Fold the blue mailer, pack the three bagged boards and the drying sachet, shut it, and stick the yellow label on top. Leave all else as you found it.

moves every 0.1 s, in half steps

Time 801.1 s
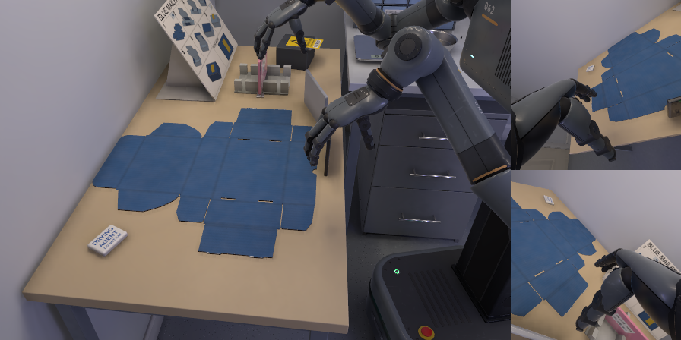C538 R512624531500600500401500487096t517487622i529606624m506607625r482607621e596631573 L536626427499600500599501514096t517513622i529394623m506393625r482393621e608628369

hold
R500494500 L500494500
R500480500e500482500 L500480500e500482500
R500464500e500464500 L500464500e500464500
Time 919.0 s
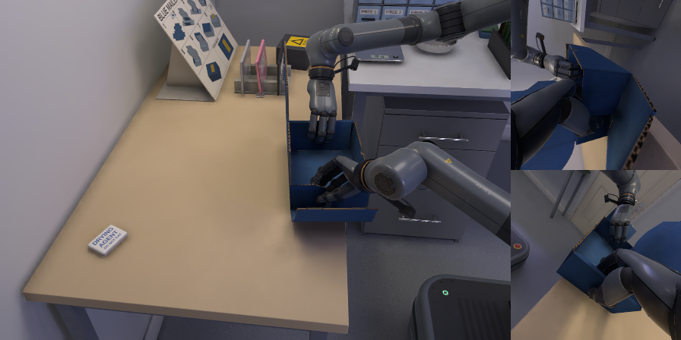C538 R537663492491600500497500400017t517536623i526569623m506570622r485568620e623611541 L531663433431572508488500401000t517462622i524448624m506450624r487451621e627630350

R499520502526502499500
R499518504507500497500 L499504504
R501514508490500497500t505531485i499489498
R500510510476498500500
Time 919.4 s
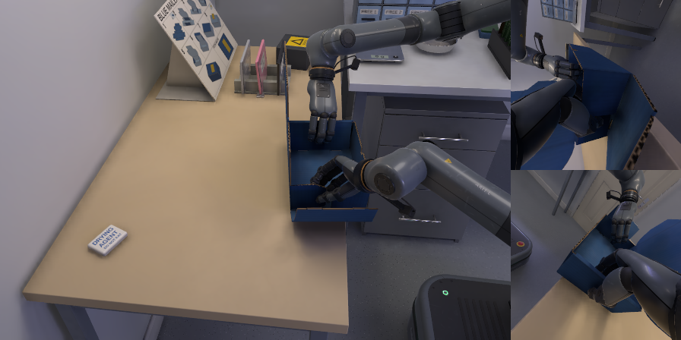C538 R537664492491600499497498400017t517537623i526570623m506570624r485569620e623611541 L531663433431572509488500401000t517462622i524448624m506450624r487451621e627630350

R499506512468498499500
R500502510464498499500t504529486i499487497m500494498
R500498507463498500500
R499496504470498501500t504526487i499485496m500492497r500494499
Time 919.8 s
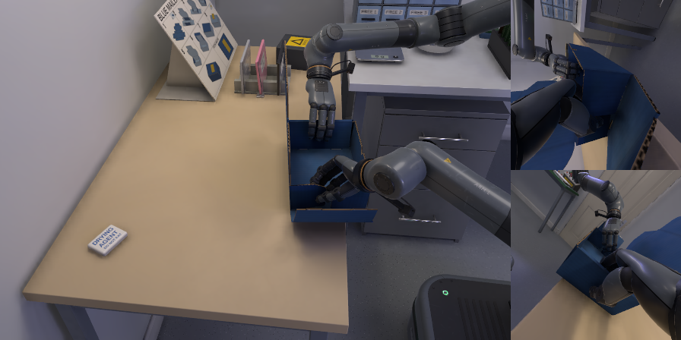C538 R537663493491596473499472404014t517541621i526571624m506572624r485571621e625614540 L531663433431572508488500401000t517462622i524448624m506450624r487452621e627630350

R499496502480498500500t504524488
R498496499489500502500t504522490i499485496m500492497r500493498
R498498496494500501500
L503506500
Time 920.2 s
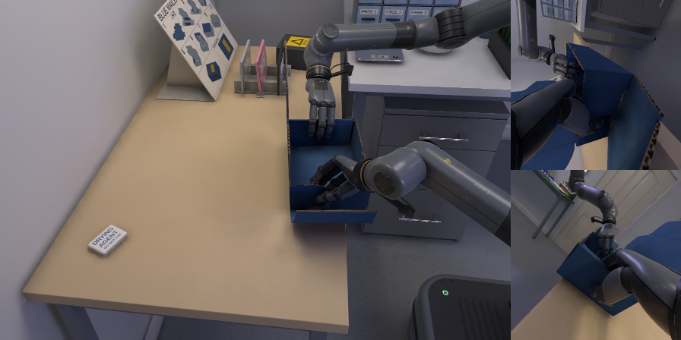C538 R537663493491594466500466406010t517543621i526569624m506569624r485569621e625615539 L531663433431572508488500401000t517462622i524448624m506450624r487452621e627630350

R498498496 Lt505473487i498522488m500506497
hold
L502504501
hold
R498500496504500501500
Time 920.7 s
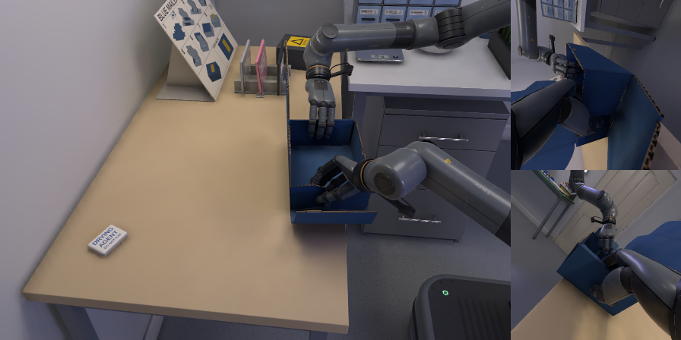C538 R537663493491594466500466406008t517544621i525568623m506569623r485569620e625615539 L531663433431572508488500401000t517462622i524448624m506450624r487452621e628630350

R498502496510502500500
R499506494517502500500i499487496m500493498r500494499
R499510494526502499500
R499514492530504499500t504521490i499487497r500495499
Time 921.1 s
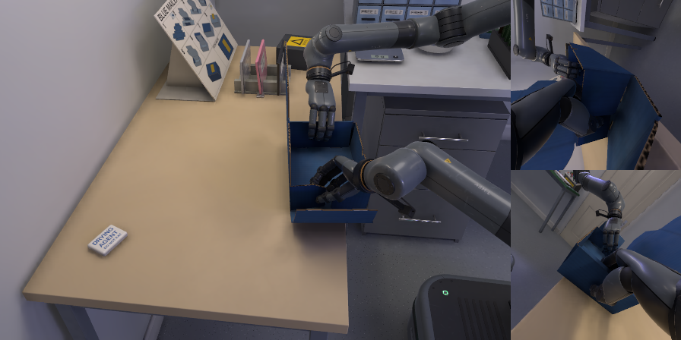C538 R537664493491597478500478403008t517543621i525567623m506567623r486567620e624614540 L531663433431572508488500401000t517462622i524448624m506450624r487452621e628630350

R500518493530504499500r500495499
R499524494531504498500t504522490
R499530494532504496500i500489497m500495499
R501534496528502498500t504525488i499488497r500497500
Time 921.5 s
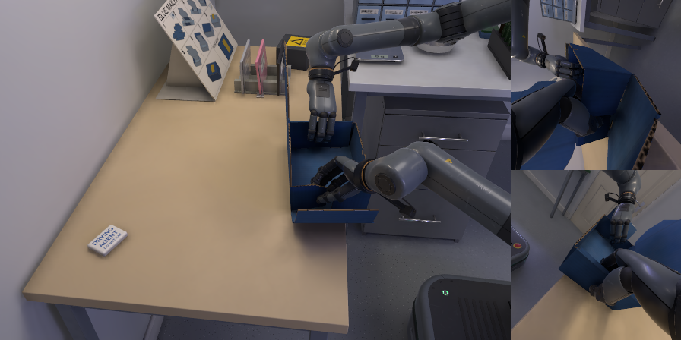C538 R537665492491600500497500400007t517543621i525566623m506567623r486566620e623611540 L531663432431572508488500401000t517462622i524448624m506450624r487452621e627630350

R500536497521502498500e492496497
R501536498512502497500
hold
R498520499504500498500
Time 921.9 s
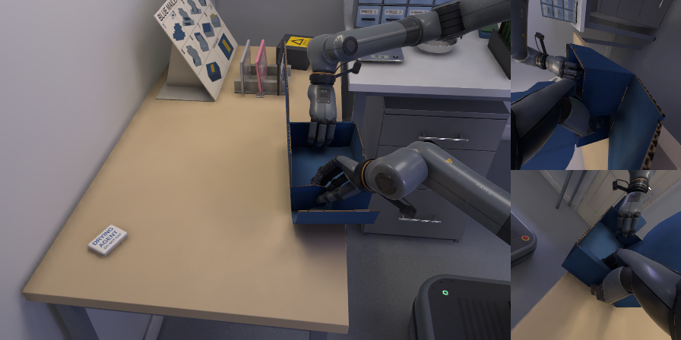C538 R537667493491599509496509400004t516545620i525565623m506566623r486566621e622610541 L531663433431572508488500401000t517462622i524448625m506450624r487452621e628630350

hold
hold
R500524500
R500526500
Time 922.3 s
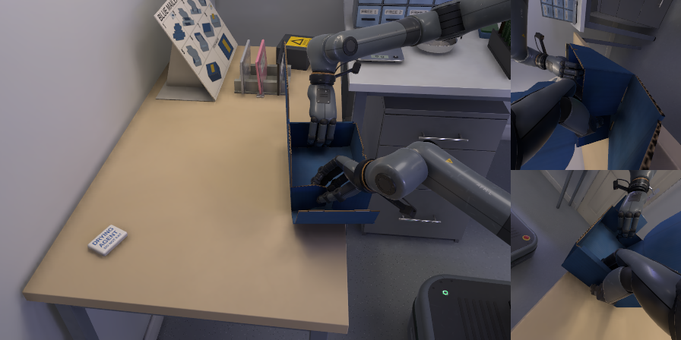C538 R537667493491599510496509400004t516545621i525565623m506566623r486566621e622610540 L531663433431572508488500401000t517462622i524448625m506450624r487452621e628630350

R500530500
R500534500
R500538500
R501536498
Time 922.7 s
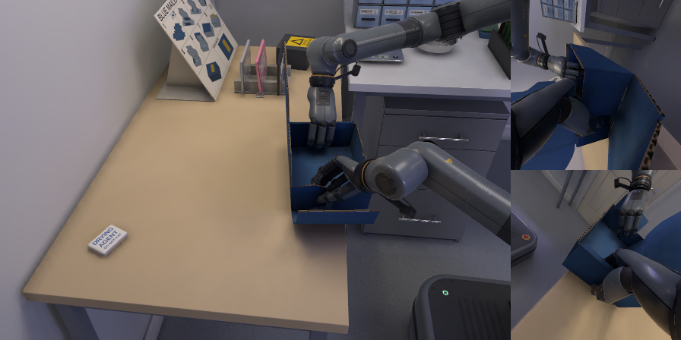C538 R537668492491599509496509400004t516545621i525565623m506566623r486566621e622611540 L531663433431572508488500401000t517462622i524448625m506450624r487452621e628630350

R502532501 Lt504473488i498523488
Ri499489497m500495499r500496499
hold
R502534501
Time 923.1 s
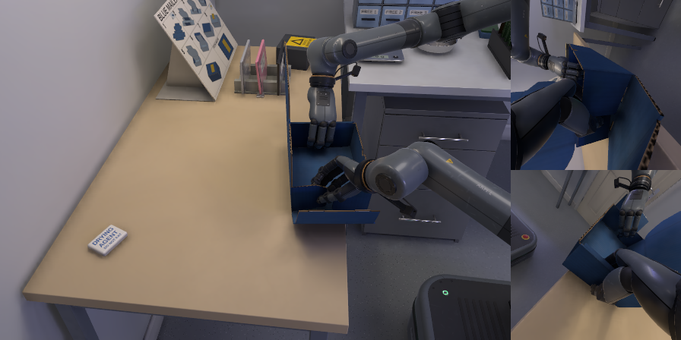C538 R537668492490599509496509400004t516545621i525565623m506566623r486566620e622611540 L531663432431572508488500401000t517462622i524448625m506450624r487452621e628630350

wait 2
Lt502482493i499516493m500504498r500501500
Lt500496499i500504499m500501500
Lt500501500i500499500m500499500r500499500
Lt500501500i500499500m500498500r500498500
Lt500501499i500498499r500497500
R500532500 Lt500502500i500498500m500497500r500497500
